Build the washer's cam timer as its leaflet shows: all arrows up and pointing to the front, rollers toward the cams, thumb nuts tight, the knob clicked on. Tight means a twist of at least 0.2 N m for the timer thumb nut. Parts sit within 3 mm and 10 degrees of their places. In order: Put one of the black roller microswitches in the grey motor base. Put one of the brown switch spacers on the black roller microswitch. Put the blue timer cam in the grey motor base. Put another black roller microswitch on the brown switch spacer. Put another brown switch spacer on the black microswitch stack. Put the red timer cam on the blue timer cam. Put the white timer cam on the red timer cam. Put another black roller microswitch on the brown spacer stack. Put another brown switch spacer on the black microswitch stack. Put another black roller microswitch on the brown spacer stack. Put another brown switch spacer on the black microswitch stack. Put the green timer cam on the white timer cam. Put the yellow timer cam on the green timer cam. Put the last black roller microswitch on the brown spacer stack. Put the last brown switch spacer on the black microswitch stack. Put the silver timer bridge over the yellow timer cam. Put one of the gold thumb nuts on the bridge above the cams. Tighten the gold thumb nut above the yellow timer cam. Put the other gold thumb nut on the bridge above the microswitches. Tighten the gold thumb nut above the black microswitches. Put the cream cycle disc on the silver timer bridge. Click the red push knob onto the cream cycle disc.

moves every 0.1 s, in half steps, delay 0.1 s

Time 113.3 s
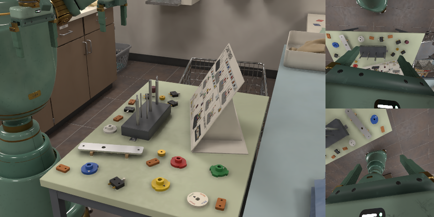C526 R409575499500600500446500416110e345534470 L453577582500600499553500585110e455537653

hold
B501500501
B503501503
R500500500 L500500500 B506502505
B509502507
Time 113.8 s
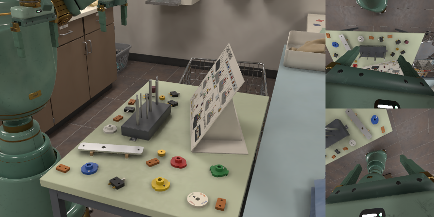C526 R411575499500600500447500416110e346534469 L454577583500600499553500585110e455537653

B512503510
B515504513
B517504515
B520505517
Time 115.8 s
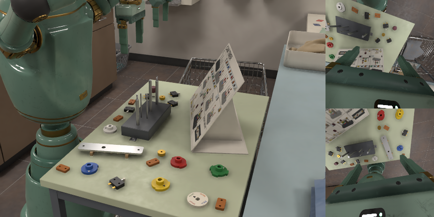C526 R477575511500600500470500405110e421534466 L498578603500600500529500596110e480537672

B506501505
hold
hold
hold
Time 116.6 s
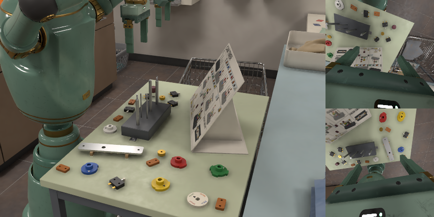C526 R480575512500600500471500404110e426534466 L500578604500600499528500596110e482537673

R494504497500502500460 L497506503500510500460
R492506494500504500478 L497508503500514500481
R489510491500504500500 L496512501500520500500
R488514490500504500500 L494516503500526500500
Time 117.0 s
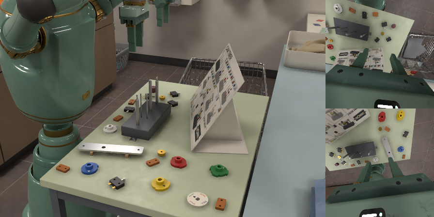C526 R479576511500600500469500405048e425534465 L499579605500600499537501593062e482538673

R485514487500504500500 L494518503500532500500
R482516484500506500500 L494522503500534500500
R478520482500506500500 L493526504500536500500
R474524480500506500500 L493530504500536500500
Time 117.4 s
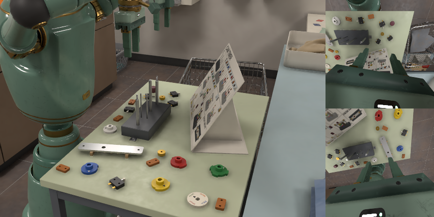C526 R476580508500600500466500406048e422537462 L498584605500600499558501581062e484543674

R473526476500506500500 L491534505500538500500
R471528475500506500500 L493536507500538500500
R471530475500506500500 L493536507500536500500
R471530475499506501500 L490538507500536500500
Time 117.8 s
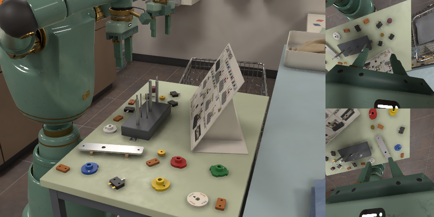C526 R470586503500600500462500408048e416541457 L497591607500600499579501562062e485550676

R470530473499506501500 L490540507500538500500
R469530475500506500500 L490540507500538500500
R469532475500506500500 L488538505500536500500
R470532473500506500500 L490538504500536500500
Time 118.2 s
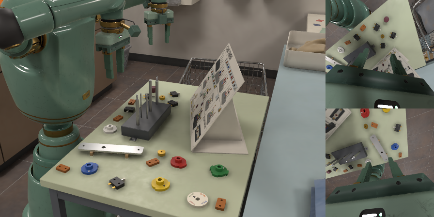C526 R463593497500600500457500410048e409547452 L495600608499600500593501537062e486557678

R471532475500506500500 L491538505500538500500e504542504
R471532475501506501500 L491538505500538500500
R471534475500506503500 L491538505500536500500
R471534475499506501500 L491538505500536500500
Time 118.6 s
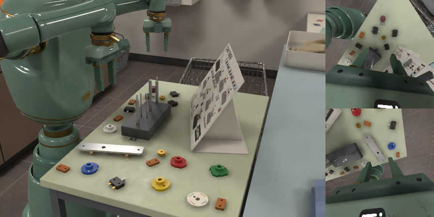C526 R457600492500600501453501412048e401553448 L493609609499600500600501510062e487566680

R473534476500506500500 L491540505500538500500
R473536476500506500500 L488540505500538500500
R474538478500506500500 L488538505500536500500
R477540478500506500500 L490538504500536500500
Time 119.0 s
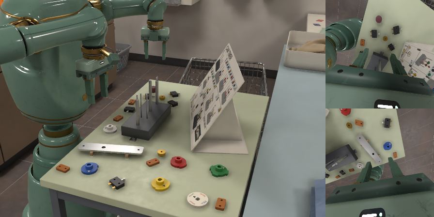C526 R451608486500600500449500414048e393559445 L491617610499600500598501482062e487573681

R478540479500506500500 L490538504500538500500
R478540482500508500500 L491540505500538500500
R479542484499508499500 L491540508499538499500
R482542487499506501500 L490538507499536499500
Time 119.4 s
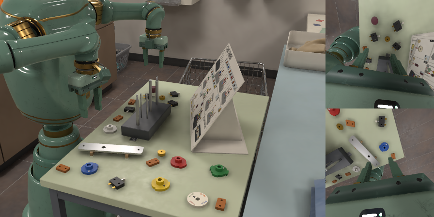C526 R447617482500600501445501417048e386564444 L489626611499600500589501455062e485580682

R484544488499506501500 L490538507500536500500
R486548488500506500500 L493538507500538500500
R488550490500506500500 L493538507500538500500e484538504
R490548493499506499500 L490538507500536500500
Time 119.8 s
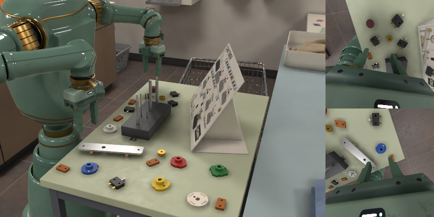C526 R444628479499600500441500419048e381569444 L488635612499600500573501431062e483587684

R493548495499506499500 L490538507500536500500
R494546497500506500500 L488538505500536500500
R494544497500506500500 L491534505500538497500
R496540498500506500500 L491528505499538499500
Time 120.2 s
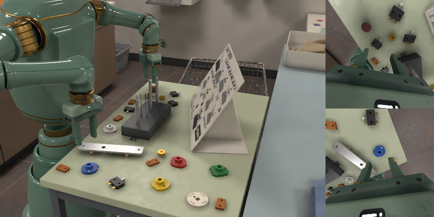C526 R442638478499600500437500422048e380571444 L486643614499600500551501414062e479595685

R497534500501506499500 L491524505500536500500
R500530500501506499500 L493522504500536500500
R499526499500506500500 L494520503500532500500
R499522499 L496516504500528500500
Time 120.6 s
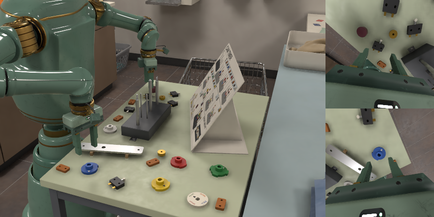C526 R442646478500600501434500425048e380572444 L484648615499600500526500403062e477599686

R500518500499504499500 L494512503500522500500
R500514500 L496510501500516500500
R500508500 L497506500500512500500
R500504500 L499504501500508500500
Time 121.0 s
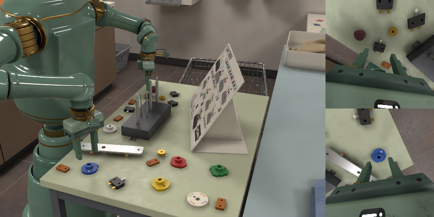C526 R442650478500600500432500427048e382573444 L483651615499600501510501401062e475601686

hold
hold
hold
L500504500
L500510500
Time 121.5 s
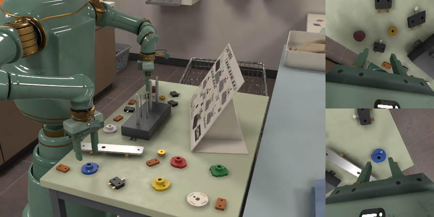C526 R442650478500600500432500426048e382573444 L483652615499600501508501400062e475601687

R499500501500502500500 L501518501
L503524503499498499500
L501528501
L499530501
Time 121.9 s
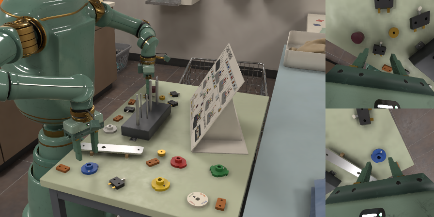C526 R442650478500600500432500427048e382573444 L484656615500600500509500400062e473603687

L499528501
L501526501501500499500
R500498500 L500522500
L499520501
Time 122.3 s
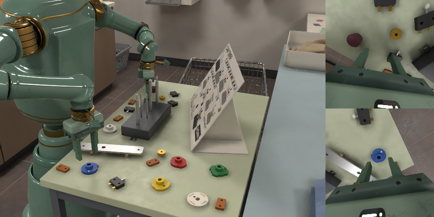C526 R442650478500600500432500427048e382573444 L484661615500600500509500400061e472606687

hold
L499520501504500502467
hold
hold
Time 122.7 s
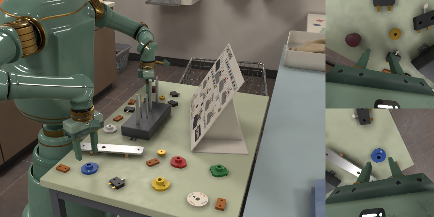C526 R442650478500600500432500427048e382573444 L484661614501600498509498400037e471606687

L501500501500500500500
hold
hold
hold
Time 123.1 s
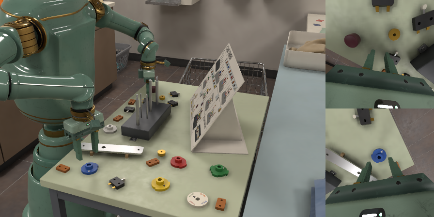C526 R442650478500600500432500427048e382573444 L484661614500600498509498400028e471606687

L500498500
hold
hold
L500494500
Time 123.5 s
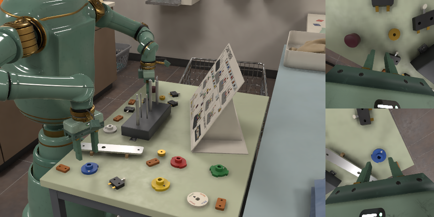C526 R442650478500600500432500427048e382573444 L484661614500600498509498400028e472606687

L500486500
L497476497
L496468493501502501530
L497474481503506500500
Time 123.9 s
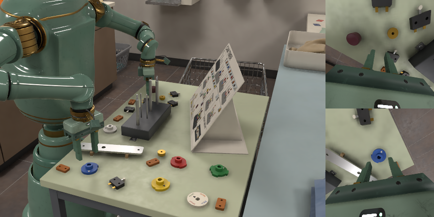C526 R442650478500600500432500427048e382573444 L484658614501600498508498400028e472605687

L496488469503510500500
L492498461501512501500
L492500461501514501500
L494500470500512500500
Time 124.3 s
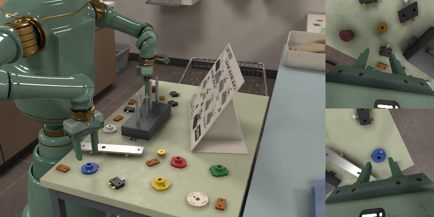C526 R442650478500600500432500427048e382573444 L483655607500600500501500400058e477605680

L494500479500510500500
L495502488
hold
hold
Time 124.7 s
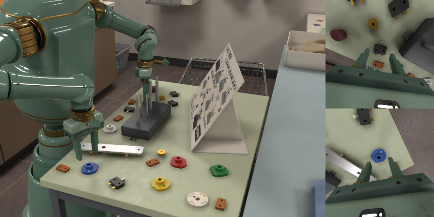C526 R442650478500600500432500427048e382573444 L482655603500600500495500400058e480607675

L500498500
hold
L500500500
hold
L500504500500498500500
L501506501
